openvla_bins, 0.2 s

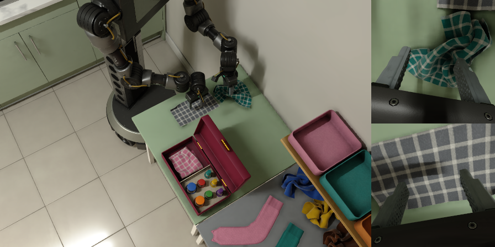R 56 -107 1911, -1 44 90, -84 48 -25, 70. L 220 -183 1872, 9 55 83, -36 -76 54, 60. Base. Camera 1753, 3 -40 -91

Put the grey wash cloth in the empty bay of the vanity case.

128 128 130 128 128 128 161 128 128 128 128 128 128 138 128 128 128
